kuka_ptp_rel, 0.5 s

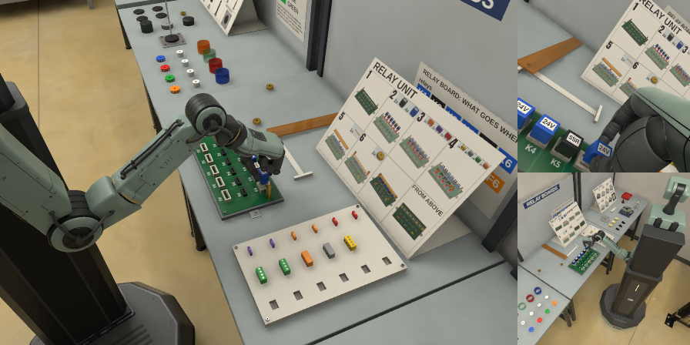R joints -83 9 112 -8 -84 10, 156 539 72, 1 3 -100, 33 94 3, 4, tips 19 41 148, 22 74 150, 8 54 76, -13 52 68. Torso joints 633. Base. Camera 718 96 784, -56 43 -71, 61 79 -1

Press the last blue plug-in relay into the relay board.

PTP_REL {A1 -0.59, A2 -1.16, A3 -1.72, A4 -1.56, A5 3.17, A6 1.45}
GRIP(0.0)
